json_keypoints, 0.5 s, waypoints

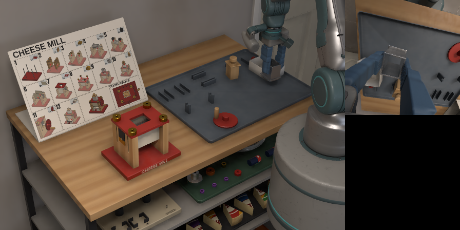R 477 -169 110, 0 0 -100, 5 100 0, 41. Base. Camera -759 1073 1165, 67 -46 -59, -56 -83 1
{"arm": {"points": [476.5, -169.0, 230.5, 475.2, -199.3, 110.5, 478.4, -138.4, 110.5]}, "base": [0.0, 0.0, 0.000]}

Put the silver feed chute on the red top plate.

{"arm": {"points": [462.8, 1.4, 296.7, 475.1, -20.5, 176.6, 449.3, 23.7, 176.8]}, "base": [0.0, -0.2, 0.000]}
